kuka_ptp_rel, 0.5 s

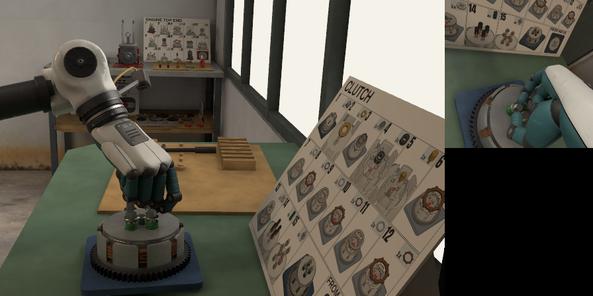R joints 18 44 84 14 -78 59, 477 -592 878, 6 3 -100, 47 -88 0, 5, tips 18 32 107, 19 59 108, 7 45 63, -10 43 56, -22 41 51. Torso joints 336. Base. Camera 248 -1247 1175, 44 85 -28, 89 -45 4

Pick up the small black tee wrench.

PTP_REL {A1 0.29, A2 0.44, A3 0.69, A4 0.43, A5 -0.93, A6 -0.02}
GRIP(13.6)
SET_thumb({thumb_x -0.1, thumb_y -4.5, thumb_z 0.5})
SET_index({index_x -0.7, index_y 7.5, index_z -0.4})
SET_middle({middle_x 0.0, middle_y -0.5, middle_z 7.6})
SET_ring({ring_x 0.2, ring_y -1.7, ring_z 6.0})
SET_little({little_x -0.4, little_y -2.2, little_z 5.2})
